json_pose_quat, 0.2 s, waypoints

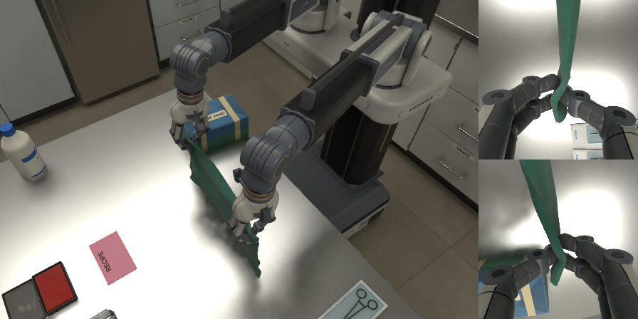R 679 96 1049, 9 -2 -100, 98 -15 10, 0, tips 0 -6 143, 12 7 146, -12 6 145. L 704 394 1049, 8 -2 -100, -98 15 -9, 0, tips 0 6 143, 12 -7 145, -12 -7 145. Camera 963 734 1810, -36 -53 -77, -82 57 0
{"right": {"position": [0.679, 0.096, 1.049], "rotation": [0.038, 0.759, 0.649, 0.030], "gripper": 0.000, "thumb": [0.000, -0.006, 0.143], "index": [0.012, 0.007, 0.146], "middle": [-0.012, 0.006, 0.145]}, "left": {"position": [0.704, 0.394, 1.049], "rotation": [0.024, -0.651, 0.758, -0.037], "gripper": 0.000, "thumb": [0.000, 0.006, 0.143], "index": [0.012, -0.007, 0.145], "middle": [-0.012, -0.007, 0.145]}}

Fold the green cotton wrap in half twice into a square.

{"right": {"position": [0.665, 0.090, 1.063], "rotation": [0.055, 0.786, 0.615, 0.036], "thumb": [0.000, 0.002, 0.139], "index": [0.012, -0.001, 0.142], "middle": [-0.012, 0.000, 0.143]}, "left": {"position": [0.709, 0.386, 1.064], "rotation": [0.035, -0.613, 0.787, -0.057], "thumb": [0.000, -0.001, 0.140], "index": [0.012, -0.002, 0.143], "middle": [-0.012, -0.001, 0.142]}}
